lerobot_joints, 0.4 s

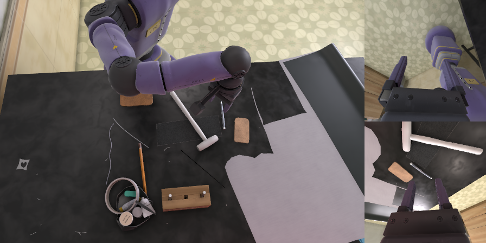R joints 126 33 -96 83 108 -98 -39, 439 -117 114, 0 0 -100, -100 0 0, 38. L joints 7 127 30 103 131 -99 29, 320 260 200, 0 0 -100, 0 -100 0, 68. Torso joints 149. Camera 548 -450 728, -22 34 -92, 77 64 5
{"right_j1.pos": 125.8, "right_j2.pos": 32.9, "right_j3.pos": -96.3, "right_j4.pos": 83.4, "right_j5.pos": 107.9, "right_j6.pos": -97.9, "right_j7.pos": -39.3, "right_grip.pos": 56, "left_j1.pos": 7.4, "left_j2.pos": 127.3, "left_j3.pos": 29.8, "left_j4.pos": 103.0, "left_j5.pos": 131.4, "left_j6.pos": -99.0, "left_j7.pos": 28.6, "left_grip.pos": 100, "t1.pos": 148.8}

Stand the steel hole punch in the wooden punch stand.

{"right_j1.pos": 122.3, "right_j2.pos": 29.3, "right_j3.pos": -97.9, "right_j4.pos": 79.1, "right_j5.pos": 105.4, "right_j6.pos": -94.5, "right_j7.pos": -58.4, "right_grip.pos": 49, "left_j1.pos": 7.2, "left_j2.pos": 127.2, "left_j3.pos": 29.7, "left_j4.pos": 103.1, "left_j5.pos": 131.3, "left_j6.pos": -98.8, "left_j7.pos": 28.6, "left_grip.pos": 100, "t1.pos": 150.0}
